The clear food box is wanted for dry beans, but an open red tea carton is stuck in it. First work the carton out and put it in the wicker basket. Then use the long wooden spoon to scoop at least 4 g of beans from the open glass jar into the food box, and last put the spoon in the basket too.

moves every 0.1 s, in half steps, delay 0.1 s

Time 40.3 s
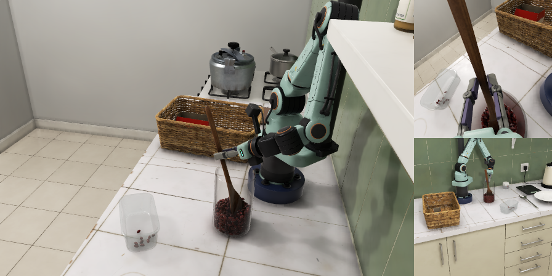C527 R518607436440553560572501570017e569526430

R501506498
hold
hold
hold
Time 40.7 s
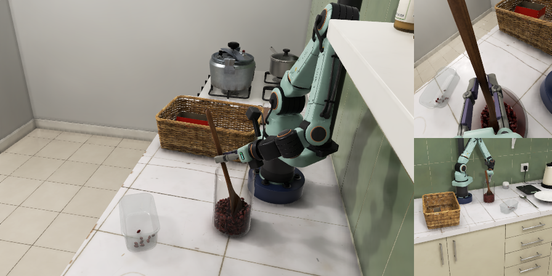C527 R518608436441553560572501570017e569526430

hold
hold
R499498502499500497500
R498494503498500496500
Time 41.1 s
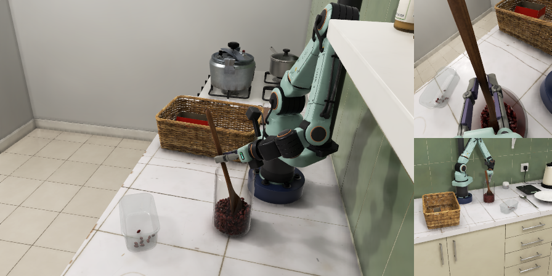C527 R518608436441553560572501570017e569526430

R494488506494500494500
R492482509492500490500
R488478512488500488500
R487478514487500486500
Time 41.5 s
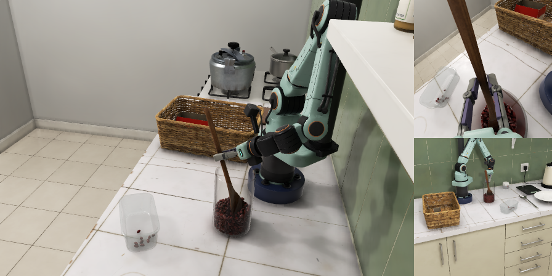C527 R517606437442557559572500570017e567523434

R485478514486500485500
R484478516486500485500
R483478518483500485500
R482480519483500485500
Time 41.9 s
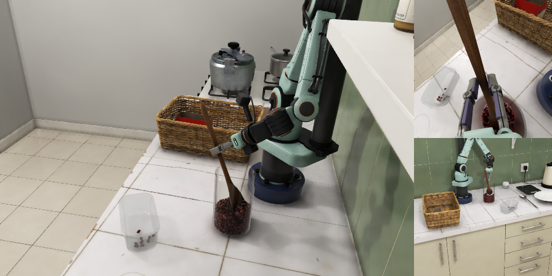C527 R515603439447566554572500570017e564518443

R482482519483500485500
R482484519484500484500
R481486521484500484500
R478488522484500484500
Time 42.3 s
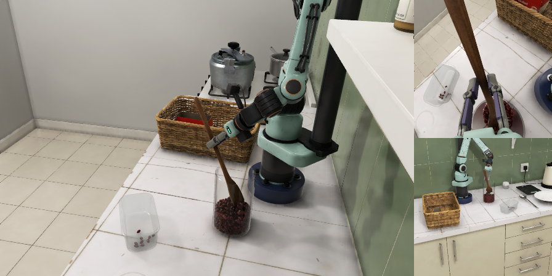C527 R512600442453575547572501570016e560514454

R478492522482500483500
R479494520482500483500
R479496520482500483500
R479500520482500483500
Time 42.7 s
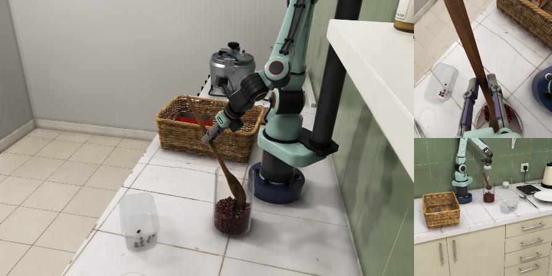C527 R509599445461583540572501570016e558512463

R480502518481500482500
R482504519481500482500
R483506518481500482500
R483508518481500482500
